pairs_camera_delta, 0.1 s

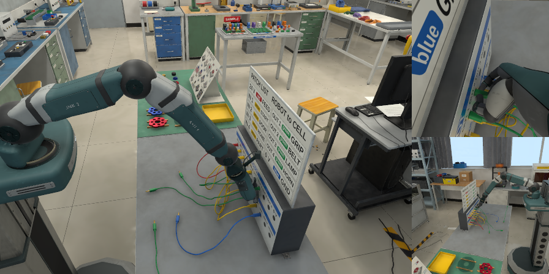R 189 192 987, 49 14 86, 9 97 -21, 1, tips 16 36 106, 18 59 108, 6 45 63. Base. Camera 889, 1 -81 -58

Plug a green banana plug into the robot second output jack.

position x=+0 y=+0 z=-1 rotation rx=+0.1 ry=-0.1 rz=-0.3 grip=-1 thumb thumb_x=+5 thumb_y=+14 thumb_z=-8 index index_x=+4 index_y=-16 index_z=-10 middle middle_x=+0 middle_y=+0 middle_z=+0 | base forward=+0 left=+0 turn_left=+0.0
